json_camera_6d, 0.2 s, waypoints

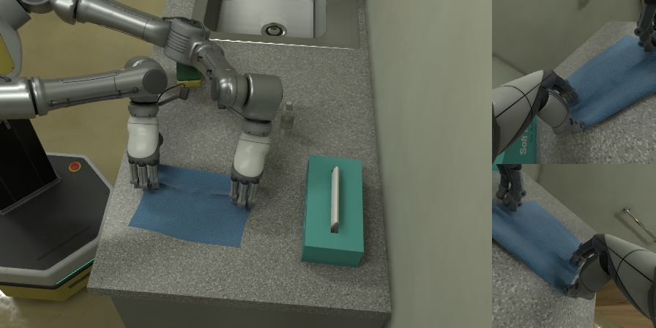R -212 20 1195, -2 59 81, -6 81 -59, 49, tips 13 18 134, 25 84 136, 7 83 135, -11 84 131. L -8 56 1174, -2 60 80, 19 -79 59, 50, tips 13 -17 135, 25 -84 135, 6 -84 136, -11 -84 132. Camera 1003, 2 -59 -81
{"right": {"position": [-0.212, 0.020, 1.195], "rotation": [0.998, 0.060, -0.021, -0.060, 0.805, -0.590], "gripper": 0.049, "thumb": [0.013, 0.018, 0.134], "index": [0.025, 0.084, 0.136], "middle": [0.007, 0.083, 0.135], "ring": [-0.011, 0.084, 0.131]}, "left": {"position": [-0.008, 0.056, 1.174], "rotation": [-0.981, -0.166, 0.097, 0.191, -0.786, 0.588], "gripper": 0.050, "thumb": [0.013, -0.017, 0.135], "index": [0.025, -0.084, 0.135], "middle": [0.006, -0.084, 0.136], "ring": [-0.011, -0.084, 0.132]}}

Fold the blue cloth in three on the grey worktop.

{"right": {"position": [-0.217, 0.039, 1.185], "rotation": [0.998, 0.060, -0.021, -0.061, 0.805, -0.589], "gripper": 0.049, "thumb": [0.013, 0.018, 0.134], "index": [0.025, 0.084, 0.136], "middle": [0.007, 0.083, 0.136], "ring": [-0.011, 0.084, 0.131]}, "left": {"position": [-0.012, 0.074, 1.163], "rotation": [-0.981, -0.164, 0.100, 0.191, -0.786, 0.588], "gripper": 0.050, "thumb": [0.013, -0.018, 0.134], "index": [0.025, -0.084, 0.135], "middle": [0.007, -0.084, 0.136], "ring": [-0.011, -0.084, 0.132]}}
